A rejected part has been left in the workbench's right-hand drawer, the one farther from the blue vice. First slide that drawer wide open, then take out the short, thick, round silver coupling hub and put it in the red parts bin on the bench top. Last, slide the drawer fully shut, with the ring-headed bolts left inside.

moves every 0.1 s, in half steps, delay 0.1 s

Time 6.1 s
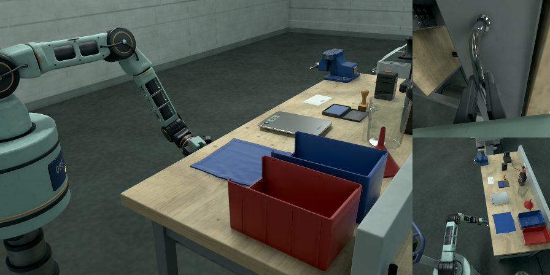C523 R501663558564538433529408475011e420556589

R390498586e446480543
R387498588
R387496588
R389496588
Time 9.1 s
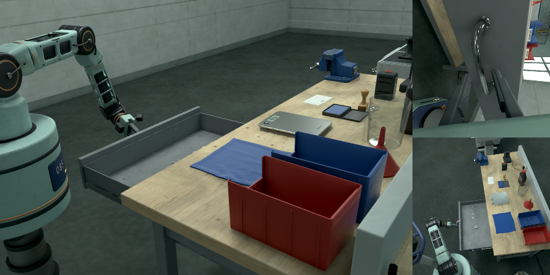C523 R428660618563539433531408476034e379554614

R488404505484488531500
R509408483482486537506
R528414466482486539500
R542428456484488541512e563408449
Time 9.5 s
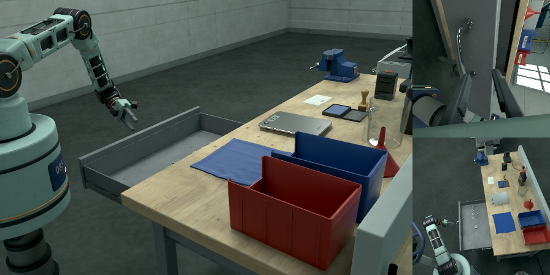C523 R424644621561544434547413486034e380538611

R551444447484488541500
R559464441484490541508
R565480436486490541500
R565492436488490541503
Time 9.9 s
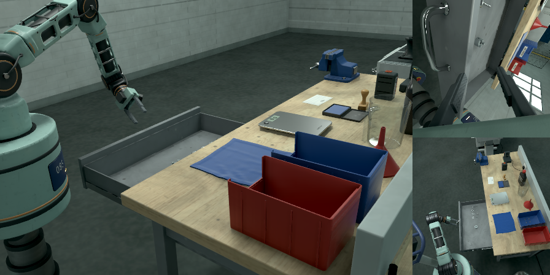C523 R433634612554552434569427498053e392523602

R567500436490488541500
R569512438492488542500
R567522438492490542500
R565534440494490544500
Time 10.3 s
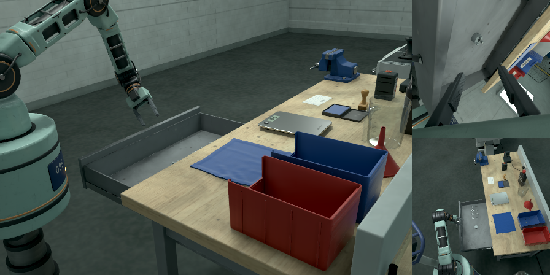C523 R444633601544561434585447508056e403518592

R563546443496490544500
R557556447500488544500
R550562453502488542500
R542564460502488540500
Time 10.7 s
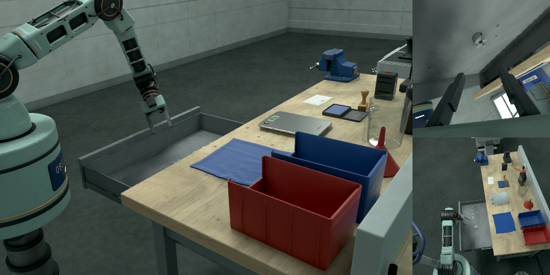C523 R456641590530569434595473515056e417521581

R534560468502488534500
R525550475503490528500
R519536481503494520500
R511522487503496514500
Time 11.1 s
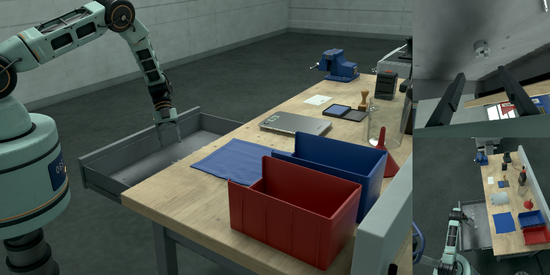C523 R462652584518576437597494522056e427529574

hold
hold
hold
hold
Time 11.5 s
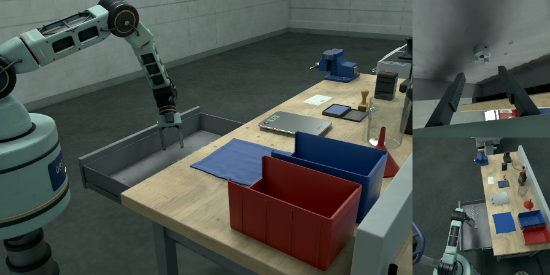C523 R464655582515577439597500523056e429531572

R507522488e512522495
R513546473
R516568461
R514570459
R508558468
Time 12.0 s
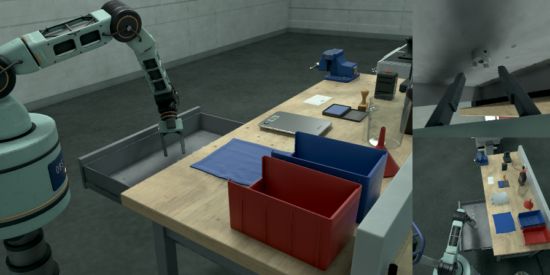C523 R466661579515577438597500523056e432536570

R505544476
R503526486
hold
hold
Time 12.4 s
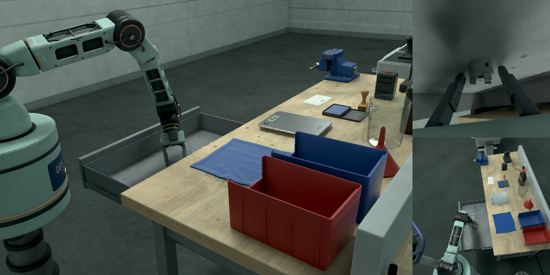C523 R467670574515577438597500523056e433542570

R500498500500500500460
R498498500498500500460
R498498500498500500460
hold
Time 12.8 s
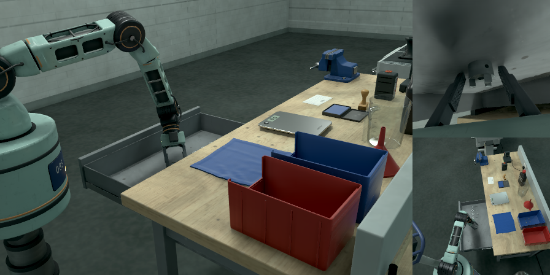C523 R467671574515577438597500523054e434543570

R500498500500500500460
R500500500502500500490
R500498500502500500490
R500498500500500500490
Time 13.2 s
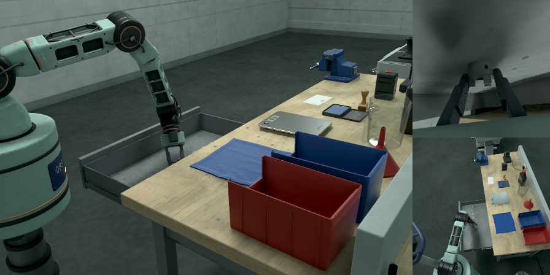C523 R467671574515577438597500523038e433543570

hold
hold
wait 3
R497478510
R493458522
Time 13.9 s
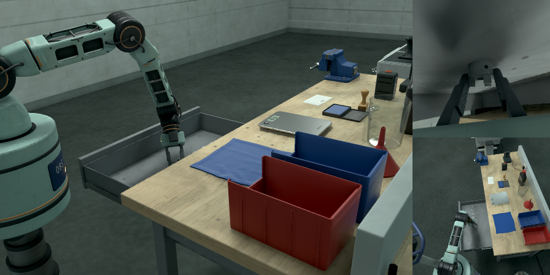C523 R467671574515577438597500523038e434543570

R490436535
R488432537
R490436533
R493446526
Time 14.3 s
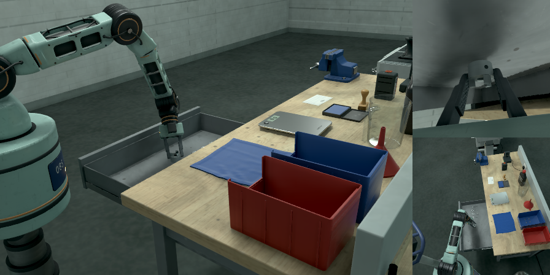C523 R465662579515577438597500523038e431536571

R495466516
hold
hold
hold
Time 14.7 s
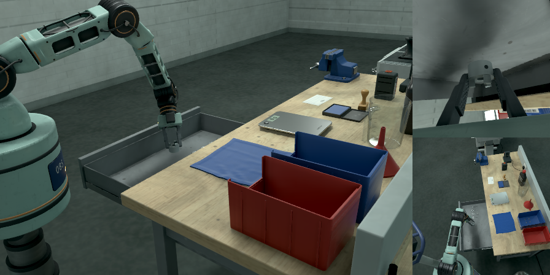C523 R464655582515577438597500523038e430531572

R507474486e505480482
R516448469
R525414451500498500500
R529398438500498502500
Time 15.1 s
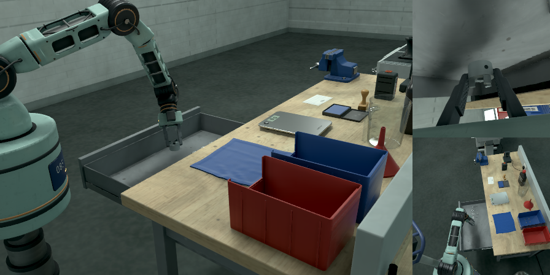C523 R466651580515577438597500523038e430528569

R534390430500496502500
R538392424498496504500
R542400416498496504500
R543408412498496504500
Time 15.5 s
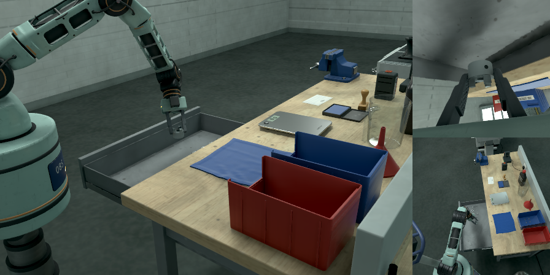C523 R472633568515578439597501526038e428512558

R547418403498494504500e490438422
R551424397498494504500
R552434391498494504500
R556442387500494504500
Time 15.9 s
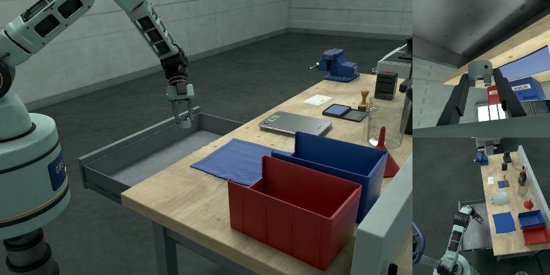C523 R480617552515578439596504529038e426500545

R556452383500492504500
R558460379500492504500
R558468379500490504500
R560472379500490504500
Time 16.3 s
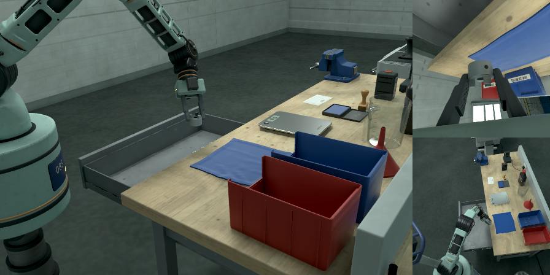C523 R490609531516578440594507533038e425494532

R559474377500490502500
R561476377500490502500e502498432
R560474379500488500500e502500430
R560474379500486500500
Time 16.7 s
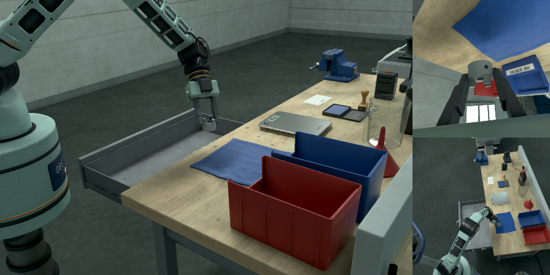C523 R500604509518579441592508539038e425493520

R558474379500486500500
R560474379502486500500
R560476379502484498500
R560474379502484496500
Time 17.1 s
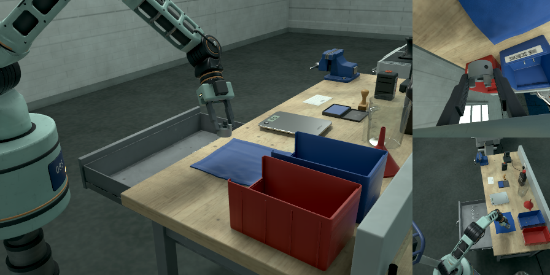C523 R511600487522579443588509546038e425493508

R560474379502482496500
R562474381502482496500
R564478378502480494500
R564484380502480492500
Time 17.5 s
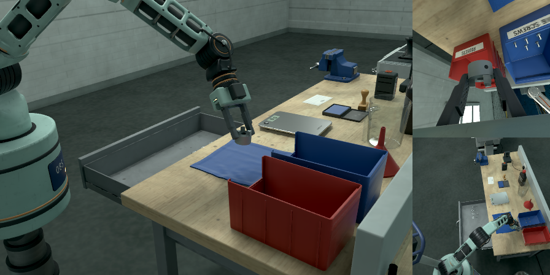C523 R521595465529579446583507555038e425496496

R564492382502478492500
R562502385502478492500
R557514397502480492500
R547520413502484492500
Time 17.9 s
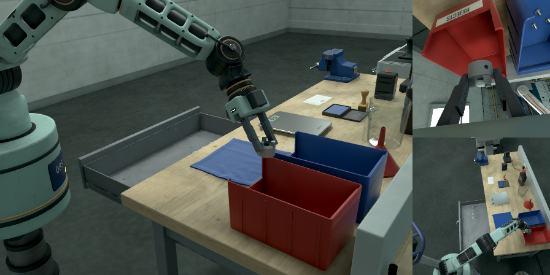C523 R532594443538579452576503565038e426503483

R535520440500488494500
R524514459500490496500
R513508481
hold
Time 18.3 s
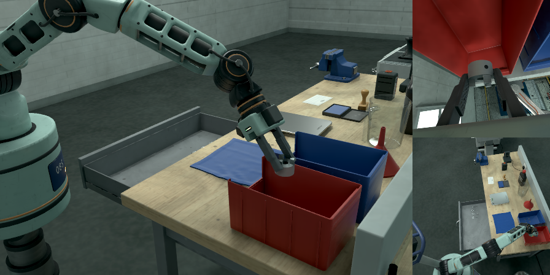C523 R539597430545577455570501572038e427513474

R500500500
hold
hold
R502524498500498500500e503516490
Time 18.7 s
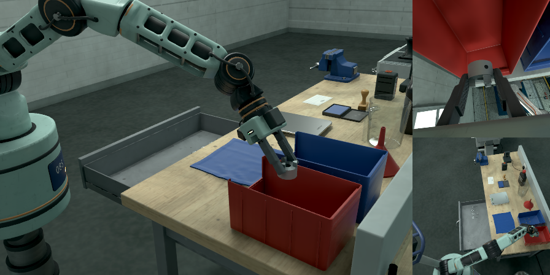C523 R540598429546577456569500572038e428514473

R508552496500496500500
R512582491
R515594489500498498500
R513598489500498498500
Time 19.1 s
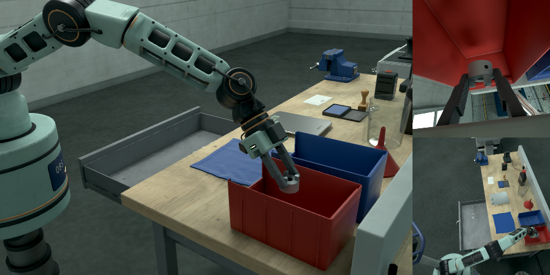C523 R542608428547577457568500574038e429519472

R511596487
R511588489
R510576493
R508556496
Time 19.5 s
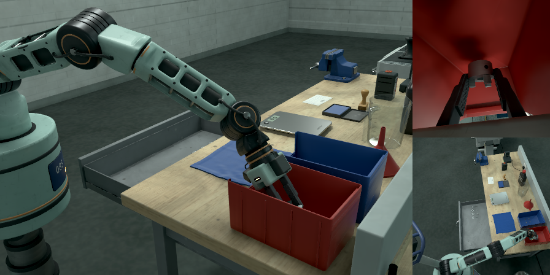C523 R544625426547577457567500574038e434531471

R504540496500500500516
R502520498
hold
hold
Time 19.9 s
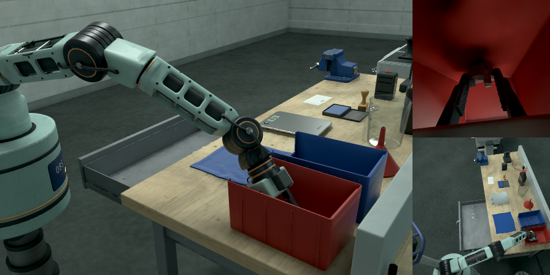C523 R545631425547577457567500574038e436539471

hold
hold
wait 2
R492460506
R487420513
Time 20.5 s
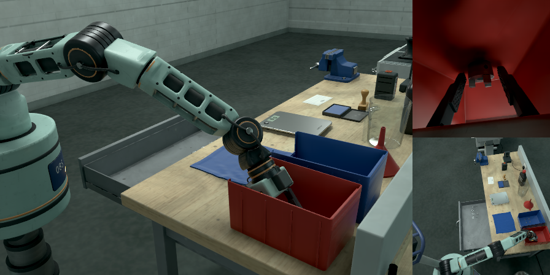C523 R545632426547577457567500574054e437539471

R479378517
R475370523502502500500
R470372532504510500500e458396510
R460380544508520500500
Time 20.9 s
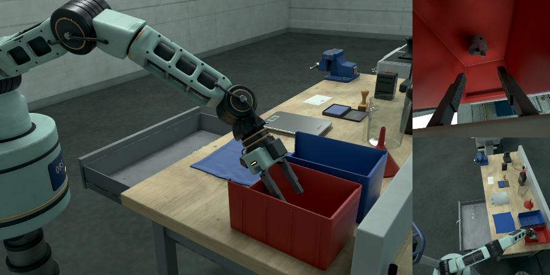C523 R541612429547577457568499574054e432524473

R448400567508526498500
R436428586510528497500
R429464604508528498500
R426490610508528498500
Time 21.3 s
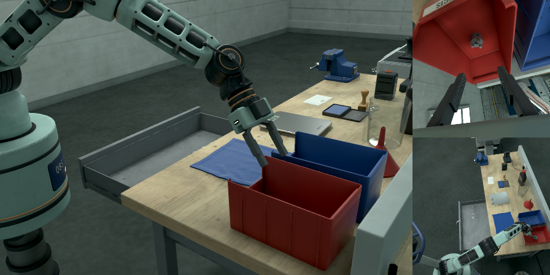C523 R532595441542578455578494563054e425505479

R424510614508526496500
R424518614506526496500
R424522614506526494500
R426522616506526494503e488468573
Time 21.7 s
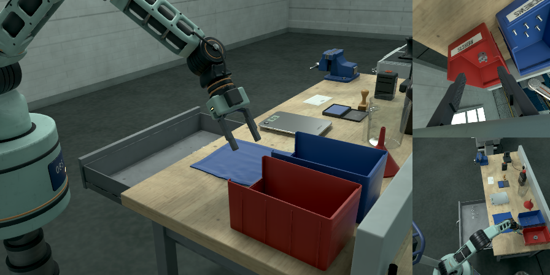C523 R519596461537579451586490549054e422493494

R426522616506526494500
R424522616504526494496
R426522616504524492500
R428522618503524490491
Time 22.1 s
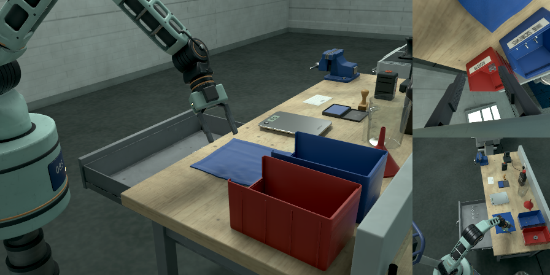C523 R506600482533579448592484535057e419487507

R428522614503522488500
R428522614503522488491
R430522614501520486500
R430520616501520486497e491498565
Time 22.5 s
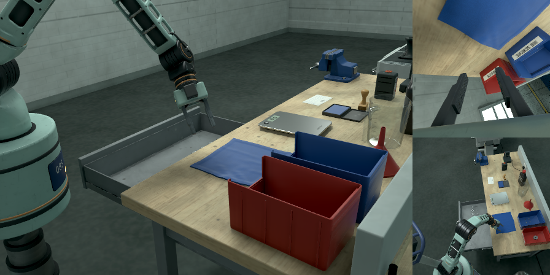C523 R494604503532577445595476521046e417484520

R430520616501518484500
R430520616503518484500
R428522614503516482500
R430522612503516482496
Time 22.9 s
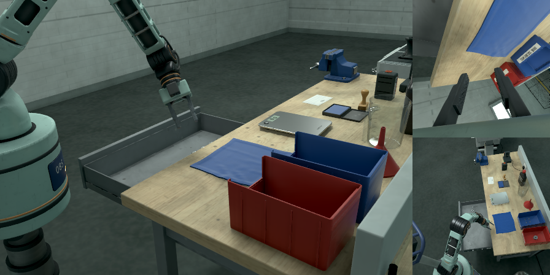C523 R482608524533575442594466511043e415484532

R430522612503514480500
R430520614503514480500
R430520616503514478500
R432520616503512478496
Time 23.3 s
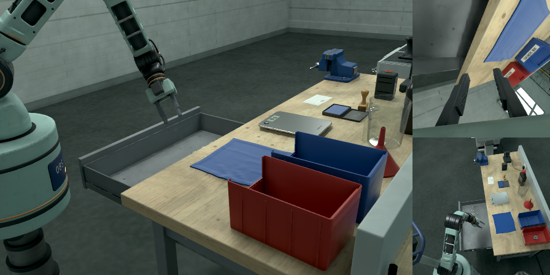C523 R469612544537571440589455502039e413486546

R432520614503512476500
R432518614503510476500e480534581
R430516614503510474500
R432516614505508474500
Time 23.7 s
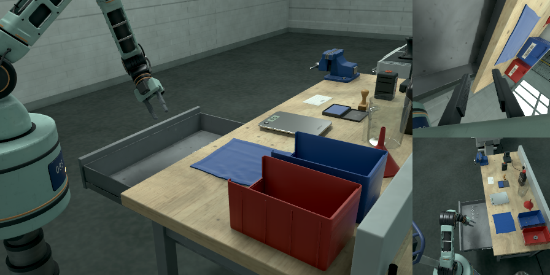C523 R457615565543566439581442495035e410491561

R432516614505508474500
R432516614505508474503
R432516614505508474503
R434518616506506472503
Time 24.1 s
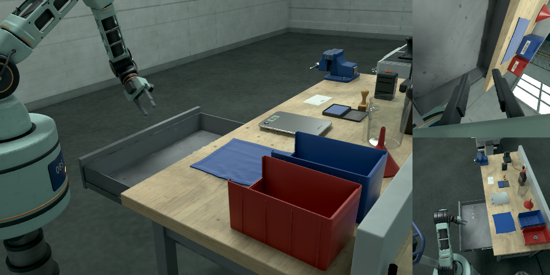C523 R446618586551560438570429489035e404499577

R432520616506504472503
R432526614506504472496e450566581
R434538608506504472500
R437554600508504472500
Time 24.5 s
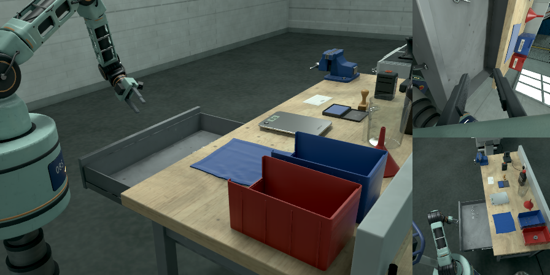C523 R434622606558552438556419484038e395509592

R443576587509504474500
R448592573509504474500
R461610552509502474500
R472618534509502475500
